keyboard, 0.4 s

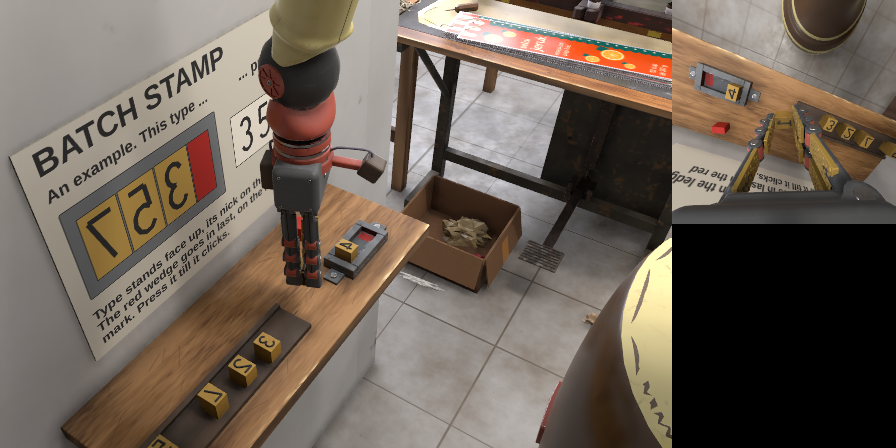R -37 585 576, 0 100 -1, -16 -1 -99, 28. Camera 1476, 0 67 74, 100 0 0

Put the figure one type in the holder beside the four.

> d49 f1 w75 q44 x6
